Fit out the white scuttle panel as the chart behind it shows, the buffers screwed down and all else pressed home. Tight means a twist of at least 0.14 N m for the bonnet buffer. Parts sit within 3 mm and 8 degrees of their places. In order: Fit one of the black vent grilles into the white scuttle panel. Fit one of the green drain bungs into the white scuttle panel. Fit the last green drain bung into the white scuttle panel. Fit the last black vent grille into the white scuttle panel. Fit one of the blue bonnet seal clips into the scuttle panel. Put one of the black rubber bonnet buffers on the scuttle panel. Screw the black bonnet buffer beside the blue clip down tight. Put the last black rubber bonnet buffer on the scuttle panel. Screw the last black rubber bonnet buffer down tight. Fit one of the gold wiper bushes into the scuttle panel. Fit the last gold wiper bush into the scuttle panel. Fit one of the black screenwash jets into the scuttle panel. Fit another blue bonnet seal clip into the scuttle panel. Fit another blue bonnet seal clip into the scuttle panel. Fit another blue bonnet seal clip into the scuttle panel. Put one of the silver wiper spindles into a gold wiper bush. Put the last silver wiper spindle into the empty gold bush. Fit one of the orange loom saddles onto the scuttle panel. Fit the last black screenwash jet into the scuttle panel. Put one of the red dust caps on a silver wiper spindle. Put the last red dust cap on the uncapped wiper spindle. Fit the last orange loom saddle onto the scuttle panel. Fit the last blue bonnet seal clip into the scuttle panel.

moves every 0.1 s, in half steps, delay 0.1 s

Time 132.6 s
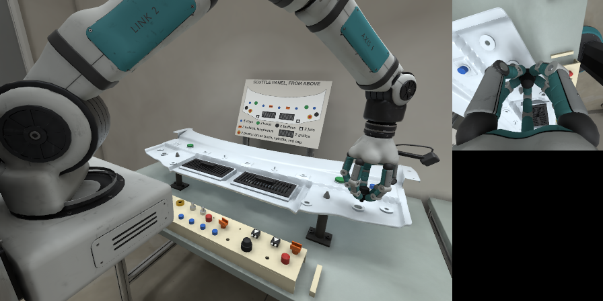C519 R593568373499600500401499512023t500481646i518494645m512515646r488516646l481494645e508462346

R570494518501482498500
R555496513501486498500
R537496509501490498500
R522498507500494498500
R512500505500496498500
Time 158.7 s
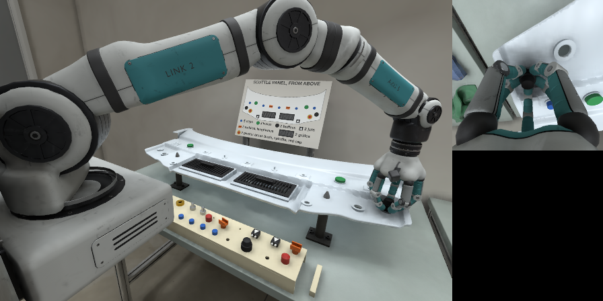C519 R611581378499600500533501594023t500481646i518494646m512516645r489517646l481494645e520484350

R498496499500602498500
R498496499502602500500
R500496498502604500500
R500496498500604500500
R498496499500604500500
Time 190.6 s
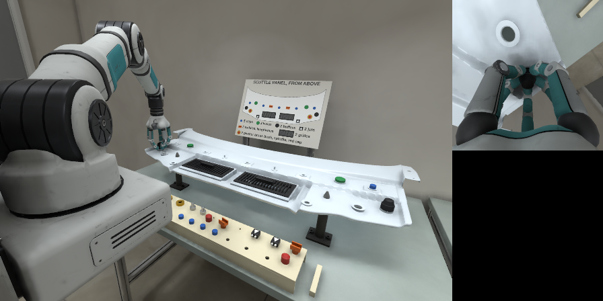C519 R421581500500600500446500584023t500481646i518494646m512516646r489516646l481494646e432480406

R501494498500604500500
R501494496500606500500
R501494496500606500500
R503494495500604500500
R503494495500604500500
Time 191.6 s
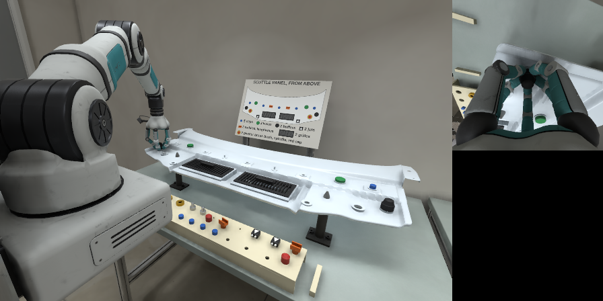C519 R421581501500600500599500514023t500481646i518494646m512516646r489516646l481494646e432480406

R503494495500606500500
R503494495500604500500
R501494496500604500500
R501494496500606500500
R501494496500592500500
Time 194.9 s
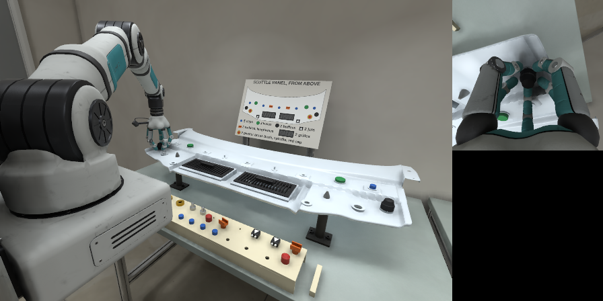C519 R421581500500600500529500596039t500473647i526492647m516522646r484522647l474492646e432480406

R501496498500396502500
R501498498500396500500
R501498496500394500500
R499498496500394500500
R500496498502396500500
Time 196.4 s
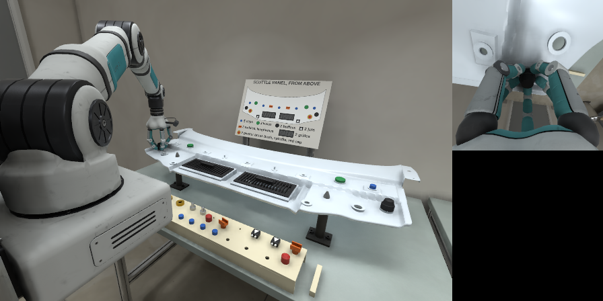C519 R421580500500600500404500472027t500479648i520494648m513518647r487518648l479493648e432480406

Rt500509496i490503495m495492495r506492495l509503495
Rt500521489i475508484m486481485r515479485l524508485
Rt500529482i464512472m479471473r522470473l535512472
Rt500530479i462512468m477469469r523468469l537512469
R499496496500526500500t500529480m478469470l537511470
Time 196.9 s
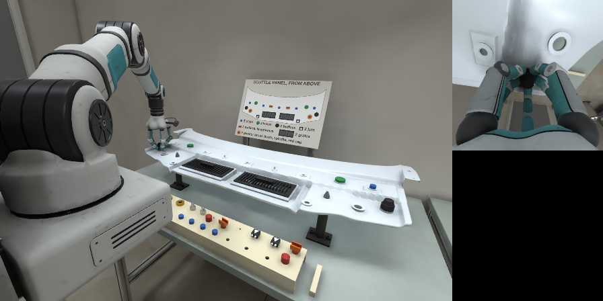C519 R421581500500600500404500472023t500481647i518495647m511516646r488517646l481495646e432480406

R499496496500568500500
R499496496502596500500i463511469r522468470l537510470
R501496498502602500500
R501496498500602500500
R501496498500604500500
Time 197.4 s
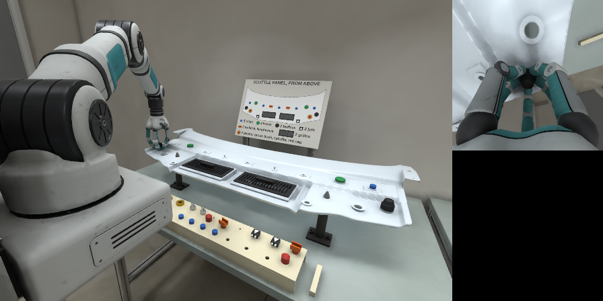C519 R421581500500600500414500552023t500481646i518495646m512516646r489517646l481495646e432480406

R501496498500604500500
R501496498500604502500
R501496498500604502500
R501496498500604500500
R501496498500604500500
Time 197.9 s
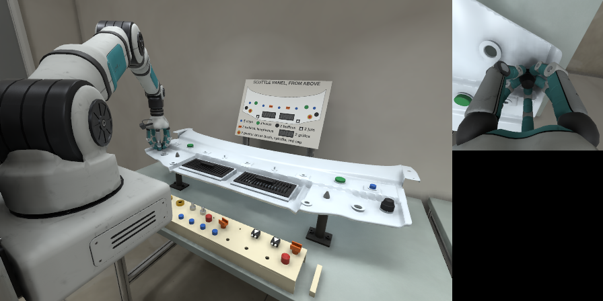C519 R421581500500600500497500600023t500481646i518495646m512516646r489517646l481495646e432480406

R501496498500604500500
R503496497500602500500r521468470l537509470
R503496497500602500500
R503496497500604500500
R503496495500604500500
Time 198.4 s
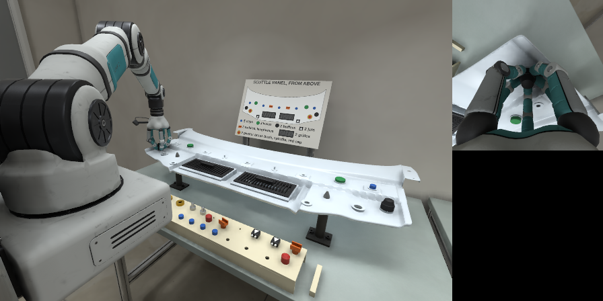C519 R421581501499600500581501558023t500481647i518495646m512516646r489516646l481494646e432480406

R503496495500604498500
R503496495500602498500
R503496495500594500500
R503496495500584500500
R503496495500572500500
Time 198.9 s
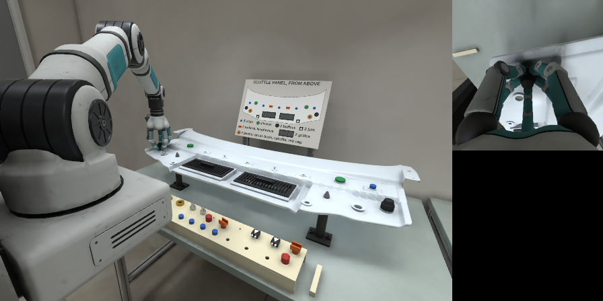C519 R421581501500600500596500471023t500481647i518493646m513515646r490517646l481495646e432480406

R503496495500560500500m476472471r519467471l538507470
R503496495500544500500i463514469m475472471l538505470
R503496495500532498500
R503496495500518498500m474473471r517466472l538504471
Ri464517469m472474471r515465472l538503471
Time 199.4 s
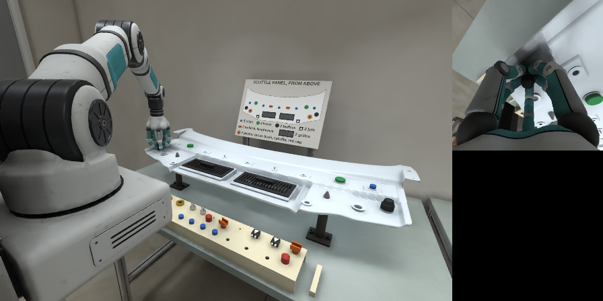C519 R421581500500600501579500438023t500481647i517491646m515513646r492518646l481496646e432480406

hold
Rm471475471r514464472l538502471
R501498496500500500500
Rt501529481i465519469r513464472l539501470
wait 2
Rt501529481m470476471l539500470
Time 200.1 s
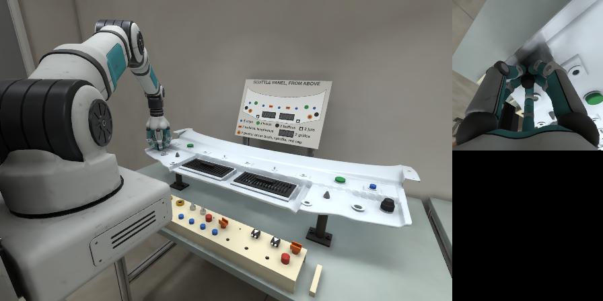C519 R421581501500600501580500439023t500481647i518492647m514514646r492518646l481496646e432480406

Rt501524485i469515475m475477477r512469477l534502476
Rt500510495i487507493m490491493r505487493l514501493
Rt500499500i500500501m500500501r500500501l500501500
R501498498i500501500m500501500r499500500l499500500
Ri500500499r499500500
Rt500500499i500501499m500501499r499500499l500499499
Rt500498499i502500499m501502499r498501499l499498499
Rt500494499i507499499m502506499r495504499l495496499
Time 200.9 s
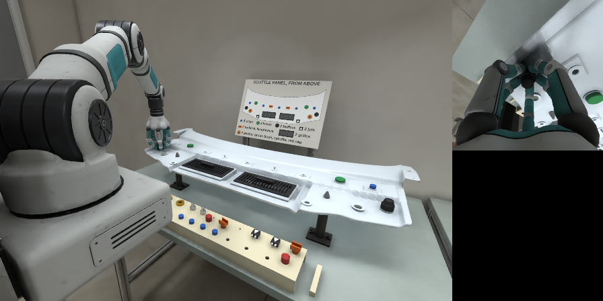C519 R421581501500600500579500439028t500478647i520490647m516515646r491520646l478496647e432480406

Rt500493499i508500499m501507500r493504500l494496500
Rt500496500i505501500m500505501r495502501l496497501
R499494496l499499501
R499486496t500501501m499501501r499499501
R501474496r500499500
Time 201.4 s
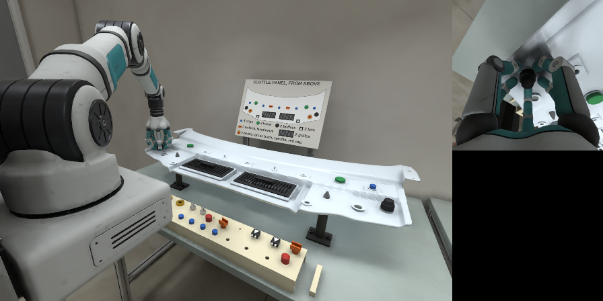C519 R421581500500600500579500438039t500472646i526491646m517522646r484523647l473492647e432479405

R501456496
R502442491t500502500m499499500r501498500l502500500
R502448477500498500500t500502499i498501499m498498499r501498499l503501499
R506464457500494500500t500506497i492503497m495493496r505493496l509503496
R508482434502492500500t500501500i498501500m499499500r500499500l501500500
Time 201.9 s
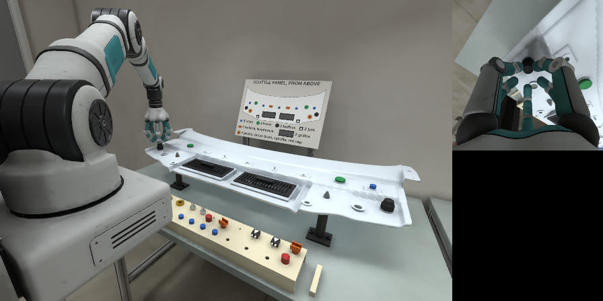C519 R421569497500600501580500439035t500475646i525492646m515521646r485521646l476492646e433469400

R510494415502490500500t500499501i500500501
R510500401500488500500m502503502
R513502394500486500500
R513502394502486500500
R513502394502488500500l499500500
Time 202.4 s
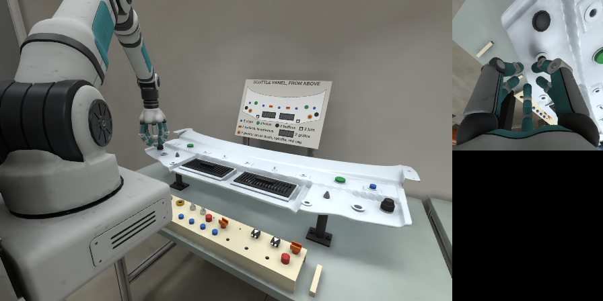C519 R424569473500600503586501449034t500475647i524492646m515520647r485520646l477492646e434449383

R515508395500488500500
R520514396500486500500
R529524402504486499500
R537534408506486499500
R544546421506486499500
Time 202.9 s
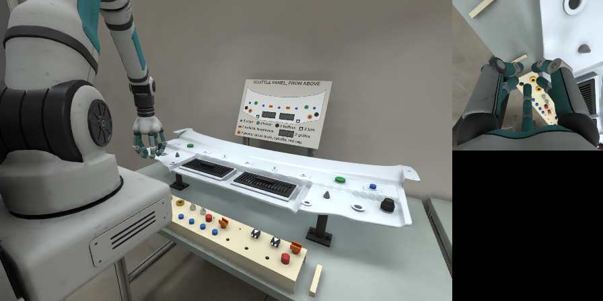C519 R430574445500600506592502460034t500475647i524492646m515520647r485520646l476492646e437439368

R550556434506486499500
R549558447506488499500
R543552456506490499500
R535540467505492497500
R527530475503494497500
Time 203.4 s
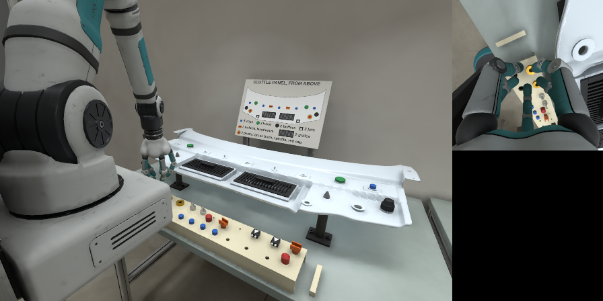C519 R442588430500599512596503471034t500475647i524492646m515520647r485520646l476492646e442439370

R518520483502496500500
R512514489502498500500
R508510492
R506508492
R505508495
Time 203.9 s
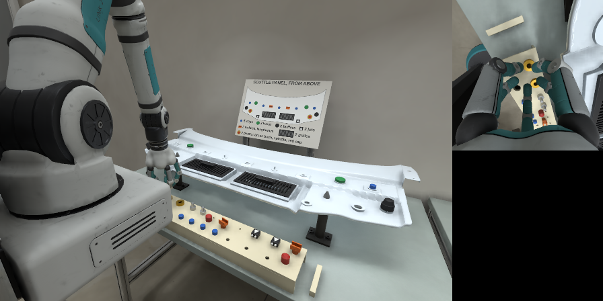C519 R446594427501599513596503474034t500475647i524492646m515520647r485520646l476492646e443441372

R505506497
R503504497
hold
hold
hold
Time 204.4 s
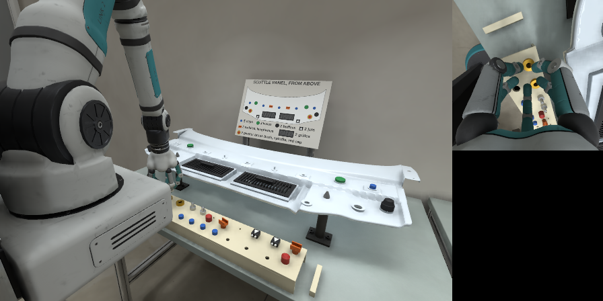C519 R446595427501599513596503474034t500475647i524492646m515520647r485520646l476492646e444442373

R500504498
R500514500
R503528503
R504538507
R504536507500498500500
R503528503498498500500
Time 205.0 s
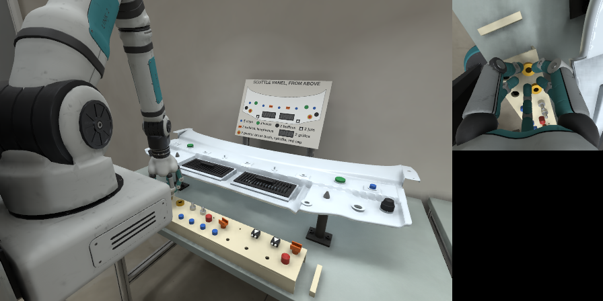C519 R447602428501599513596502474034t500475647i524492646m515520647r485520646l476492646e444447381

R502518501496500501500
R502512500494500501500
hold
hold
R500502498t500504500i497501500m498497500r502498501l502501501
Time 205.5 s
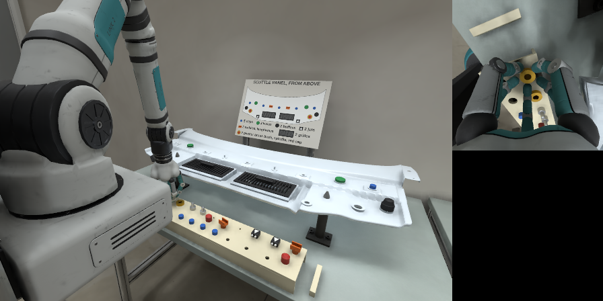C519 R447606429500600509597502474034t500475647i524492646m515521647r485520646l477492646e445449384

Rt500505500i496501500m497496500r503497501l503501501
Rt500505500i496501500m497496500l503501501
Rt500505500i496501500m497496500r503496500l504502500
Rt500501500i496502500m500499500r500499500l504502500
Ri500501500r500501500l504502500
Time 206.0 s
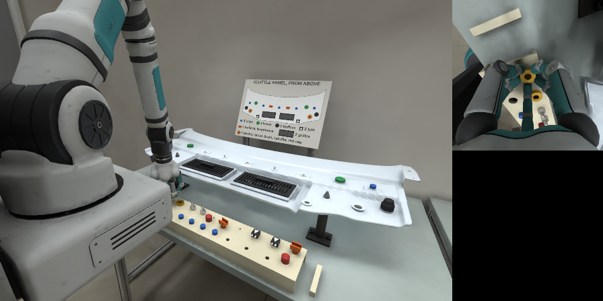C519 R447606429500600509597502474025t500480647i520493647m512517647r488517647l480493647e445449384

Rt500507496i493502496m494492495r505493496l507502496
Rt500517491i479506487m486480486r513482487l519506488
Rt500525485i468510477m479471476r520472477l530509478
Rt500526483i468510476m479471474r521471474l532510475
Rt500524484i472509478m481475477r520472475l531510476
